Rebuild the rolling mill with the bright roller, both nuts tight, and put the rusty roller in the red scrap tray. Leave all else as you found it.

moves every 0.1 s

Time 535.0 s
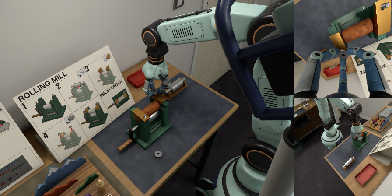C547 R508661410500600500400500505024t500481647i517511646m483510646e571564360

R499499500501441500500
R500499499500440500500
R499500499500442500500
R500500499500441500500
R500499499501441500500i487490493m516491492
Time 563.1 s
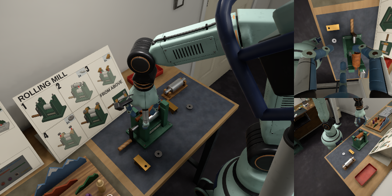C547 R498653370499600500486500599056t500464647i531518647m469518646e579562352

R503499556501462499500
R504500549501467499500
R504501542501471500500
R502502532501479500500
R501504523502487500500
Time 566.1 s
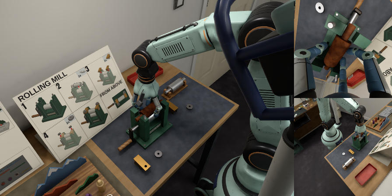C547 R500672398500600500429500571045t500448647i517510647m483510647e566566360

R500500500
hold
Rt500505500i496497500m505497500
hold
Rt500505500i496497500m505497500
Rt500505500i495497500m505497500
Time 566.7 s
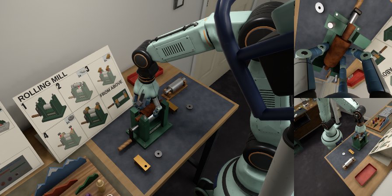C547 R500672398500600500429500571036t500452647i514508647m487508647e566566360

Rt500505500i495497500m501499500
Rt500505499i495497499m500499499
Rt500500499i494496499
Ri494496499
hold
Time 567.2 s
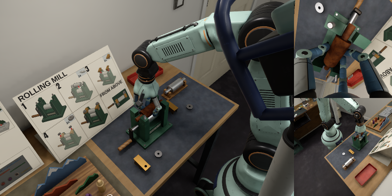C547 R500672398500600500429500571031t500454646i509507648m488507647e566566360

Rt500504500i495496497m505497498
Rt500513498i487491490m514492492
Rt500520496i480486483m521487485
Rt500522495i480484483m520487485
Rt500523494m520487485
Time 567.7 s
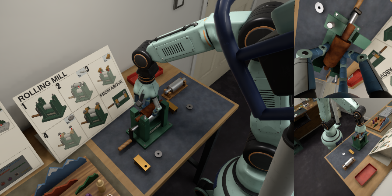C547 R500672398500600500429500571024t500455646i504505645m493505644e566566360

Ri482485485
hold
Rt500522495
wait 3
R501498500t500521495i479485483
hold
hold
R500493500
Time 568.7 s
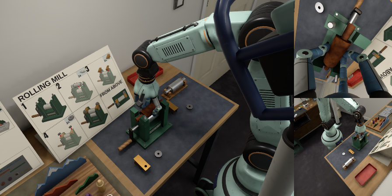C547 R500672398500600500429500571024t500456646i504505645m493505644e566566360

R501486500
R501477500
R500468500
R502461502
R506460508
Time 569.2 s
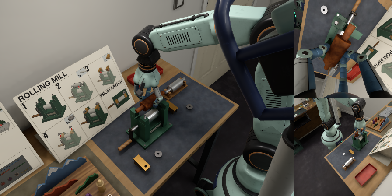C547 R501657399499600500429499571023t500456646i504505645m493505644e571564358

R519474523501501500500
R533493539502501501500
R539502546502501501500
R540504547502501501500
R538505547502501501500
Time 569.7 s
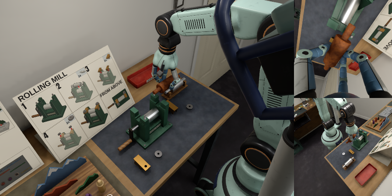C547 R519655420496600503431495572023t500456646i504505645m493505644e576563357

R536506549503501501500
R526508551503502501500
R513511555503502501500
R494515554502501501500
R477517551502501501500
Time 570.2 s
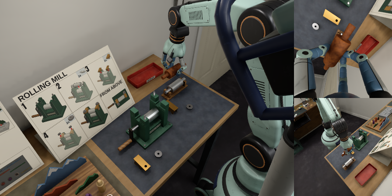C547 R525662449493600507432490573023t500455646i504505645m493505644e570567371

R466517547503501501500
R462517543503501501500
R460518542503501502500
R461517541503501502500
R465516538503501502500
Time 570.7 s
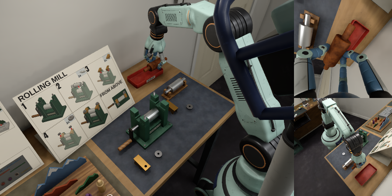C547 R507672470491599511434486574023t500455646i504505645m493505644e557583393

R468516534502501502500
R475516526502501502500
R481517519
R488516510
R494513504
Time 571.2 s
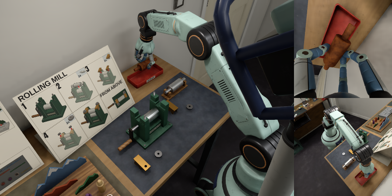C547 R494683484489599513435483574023t500455646i504505645m493505644e549599405

R498506501
hold
hold
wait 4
R501498499
hold
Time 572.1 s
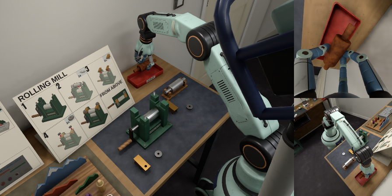C547 R494685484489598514435482574023t500455646i504505645m493505644e548600405

hold
hold
R501507499499499500500
R502517500499498500500
R502521500
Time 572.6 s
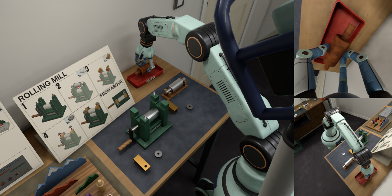C547 R495691484488599513434483573023t500455646i504505645m493505644e548602406

R501518500
R500514499
R500509499
R500503499
R501499499
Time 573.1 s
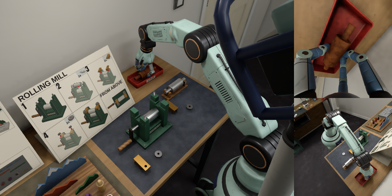C547 R494697484488598513434483573023t500455646i504505645m493505644e547604408

hold
hold
R500499500t500497500i497496496m500499500
Rt500488499i507502501m495502502
Rt500484499i507502501
Rt500485499i507503502
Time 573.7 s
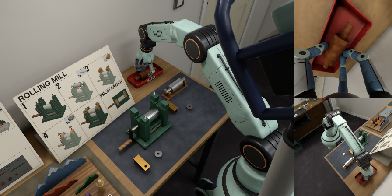C547 R494697484488598513434482573033t500447646i508505646m490505646e547604408

Rt500492500
Rt500499500
Rt500506501i502502501
Rt500511500i503502501m499502501
R501502499t500514500i501501500m499501501
